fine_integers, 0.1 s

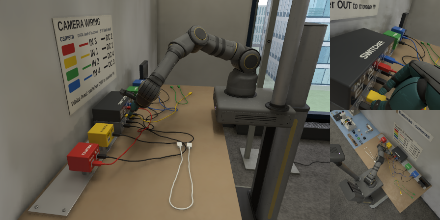R 537 223 91, 52 -3 -85, 0 -100 4, 5, tips 13 27 105, 13 51 105, 6 38 52. Base. Camera 272 1054 495, 13 -90 -41, -99 -14 1
53680,22307,9145,29882,118,8400,494,1327,2689,10457,1303,5056,10545,580,3830,5214,0,0,0

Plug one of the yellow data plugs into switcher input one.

53888,22358,9165,29988,-161,9009,0,1440,3743,10170,1493,3912,10157,578,3786,5255,18,3,0
